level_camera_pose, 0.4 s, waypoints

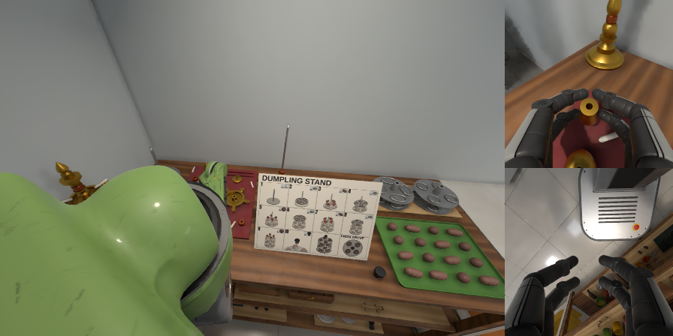R 238 844 -116, 0 100 0, -64 0 77, 29, tips 18 -23 147, 18 23 146, -18 23 146, -18 -23 147. L -318 687 468, -69 57 -43, -53 0 85, 4, tips 19 12 143, 18 -8 142, -18 -21 146, -18 22 146. Base. Head 50 42. Camera 1549, 0 67 74, 100 0 0
R559711221500600500436500577029t500500500i500500500m500500500r500500500 L421672367431557457447500585004t500500500i500500500m500500500r500500500 B500500500 E500500

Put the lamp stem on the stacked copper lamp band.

L420663367431557456447500585000t500498500i500503498m500518493r500482493
